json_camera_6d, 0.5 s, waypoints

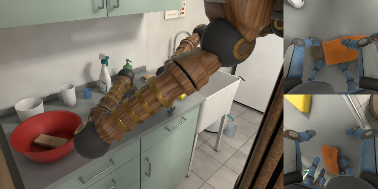R 100 53 1172, -3 52 85, -68 61 -40, 135, tips 0 -77 179, 78 -3 176, -3 78 176, -77 0 179. L -81 62 1165, -3 51 86, 68 -62 39, 99, tips 0 60 179, 60 0 179, 1 -59 177, -59 2 177. Camera 664, 1 -87 -49
{"right": {"position": [0.100, 0.053, 1.172], "rotation": [0.731, 0.594, -0.337, -0.682, 0.612, -0.399], "gripper": 0.135, "thumb": [0.000, -0.077, 0.179], "index": [0.078, -0.003, 0.176], "middle": [-0.003, 0.078, 0.176], "ring": [-0.077, 0.000, 0.179]}, "left": {"position": [-0.081, 0.062, 1.165], "rotation": [-0.730, -0.599, 0.330, 0.683, -0.617, 0.390], "gripper": 0.099, "thumb": [0.000, 0.060, 0.179], "index": [0.060, 0.000, 0.179], "middle": [0.001, -0.059, 0.177], "ring": [-0.059, 0.002, 0.177]}}

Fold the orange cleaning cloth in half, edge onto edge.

{"right": {"position": [0.132, 0.013, 1.156], "rotation": [0.753, 0.554, -0.353, -0.657, 0.607, -0.447], "gripper": 0.145, "thumb": [0.000, -0.077, 0.179], "index": [0.083, 0.002, 0.179], "middle": [0.002, 0.084, 0.179], "ring": [-0.077, 0.000, 0.179]}, "left": {"position": [-0.067, 0.039, 1.136], "rotation": [-0.673, -0.616, 0.409, 0.740, -0.559, 0.375], "gripper": 0.103, "thumb": [0.000, 0.060, 0.179], "index": [0.059, 0.000, 0.178], "middle": [0.000, -0.061, 0.179], "ring": [-0.062, -0.001, 0.179]}}
